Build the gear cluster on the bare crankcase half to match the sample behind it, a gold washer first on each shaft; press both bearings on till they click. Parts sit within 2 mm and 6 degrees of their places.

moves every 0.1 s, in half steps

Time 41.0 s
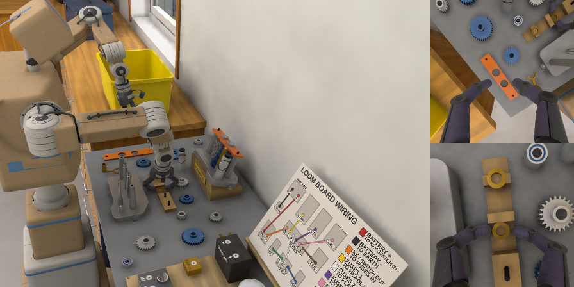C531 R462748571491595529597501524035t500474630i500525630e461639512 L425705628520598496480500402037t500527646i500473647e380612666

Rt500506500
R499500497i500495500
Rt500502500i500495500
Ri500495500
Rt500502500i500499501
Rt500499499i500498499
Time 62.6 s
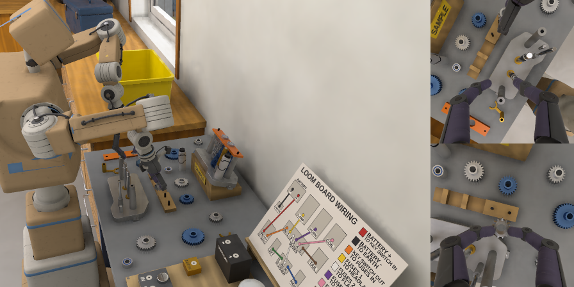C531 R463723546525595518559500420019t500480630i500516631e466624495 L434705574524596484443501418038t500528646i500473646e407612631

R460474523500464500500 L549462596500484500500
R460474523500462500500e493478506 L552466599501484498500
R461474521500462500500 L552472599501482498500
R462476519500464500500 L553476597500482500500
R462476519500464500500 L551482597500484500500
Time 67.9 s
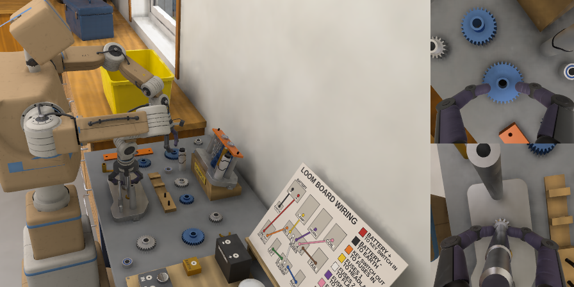C531 R430739565492595530597502522018t500480630i500515630e463639510 L470741637530595494478500402039t500529631i500473630e403643650

Rt500513493i500479486 Lt500500503i500510496
Rt500514492 Lt500503500i500500501
L496496498t500499497i500498501
Li500502500
Lt500491495i500512494
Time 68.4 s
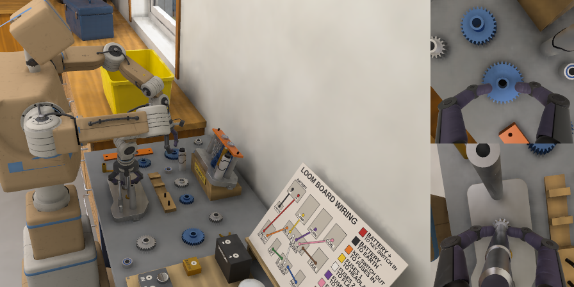C531 R430739565492595530598502522018t500480630i500515630e463639510 L469741637530595493478500402036t500529630i500476630e403643650

Lt500498500i500498501
Li500494502
hold
L500496496
hold
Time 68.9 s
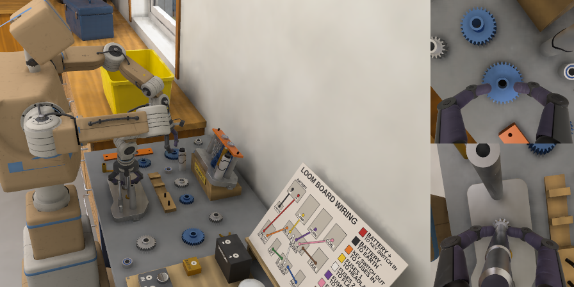C531 R430739565492595530598502522018t500480630i500515630e463639510 L470741637530595493478500402035t500527630i500475630e403643650

L497496497
hold
hold
hold
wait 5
R499500497500514500500 L498510499500502500500t500493500i500505500
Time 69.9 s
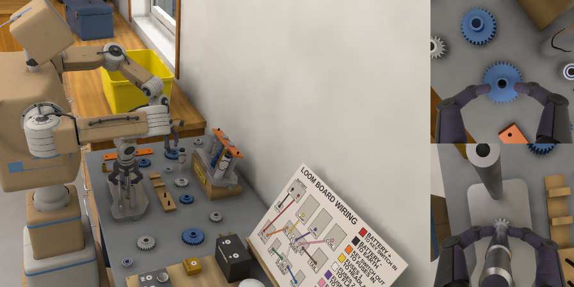C531 R430739565492595530598502521018t500480630i500515630e463639510 L470741637530595493478500402035t500526630i500474630e403643650

R499500497500528500500 L498520499
R499500497500530500500 L496522498
R498500499501524498500 L499514497i500505500
R498500499501514498500 L498508499t500499500i500505500
Lt500503500
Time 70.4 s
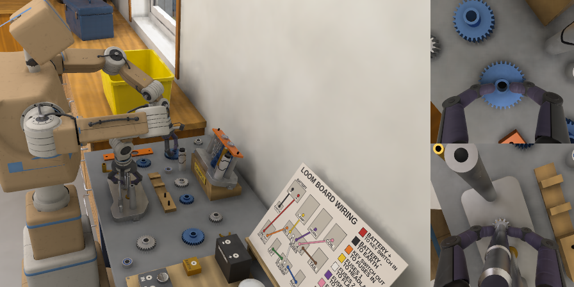C531 R430739565498595531600502502018t500481630i500515630e462640511 L470746637530595493477500403022t500520630i500481630e403646649

Lt500500499i500503499
Lt500493496i500511494
L497498497t500487493i500519489
Li500520488
Lt500486493i500522487
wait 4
L499496497
L499484497
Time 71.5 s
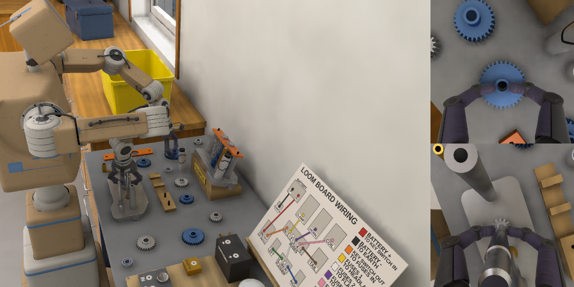C531 R430739565498595531600502502018t500481630i500515630e462640511 L469746637530595493477500403020t500519630i500482630e403646649

L499470497
L498456499
L498454499
L498466499
L499484497
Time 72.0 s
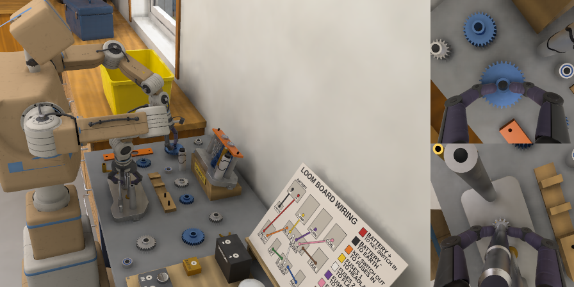C531 R430739565498595531600502502018t500481630i500515630e462640511 L469738637530595493477500403019t500519631i500483630e402641651

L497492497
hold
hold
Rt500511494i500483491
R499498497t500504498i500494497
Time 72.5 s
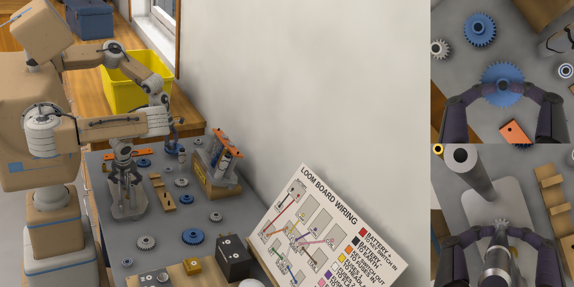C531 R430739565498595531600502502018t500481630i500515630e462640511 L469738637530595493477500403019t500519631i500483630e402640651

R499496497t500499500i500501500
R498492499t500496500i500503500
R498476499t500494501i500506500
R497454497t500493500i500510500
R499424497t500496500
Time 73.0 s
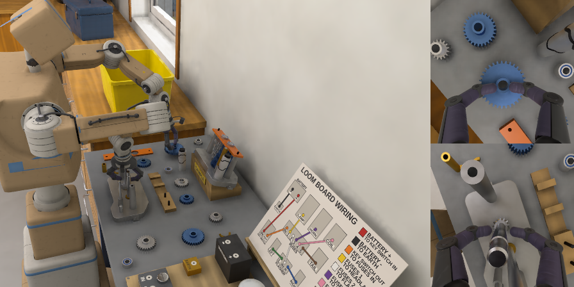C531 R430733565498595531600501502031t500474630i500522630e462637511 L470738637530595493477500403019t500519631i500483630e402640651

R499402497i500506500 L495492496500502500500
R509392489498504499500 L491484481500506500500
R523400477496508500500 L484474461500512500500t500485490i500521487
R549428455491516501500 L473462435498520499500
R570460436488524502500 L463452416498528499500
